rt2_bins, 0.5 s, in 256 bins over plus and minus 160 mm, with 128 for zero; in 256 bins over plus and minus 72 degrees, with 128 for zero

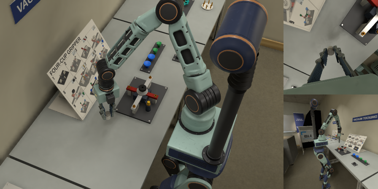R 416 54 116, 1 1 -100, -64 -77 -1, 26. Base. Camera -70 937 1424, 23 -61 -76, -92 -39 4

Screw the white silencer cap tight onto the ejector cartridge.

0 74 56 138 128 127 165 254 128 128 128
